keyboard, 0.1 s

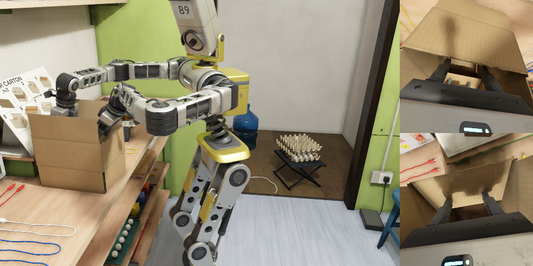R -516 492 1165, -25 97 5, 19 0 98, 70. L -362 488 1136, -52 85 10, -18 0 -98, 70. Base. Camera 675, 1 38 92, 100 -1 0

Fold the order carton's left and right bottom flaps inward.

R> d1 r4 x1 L> a1 r4 j1
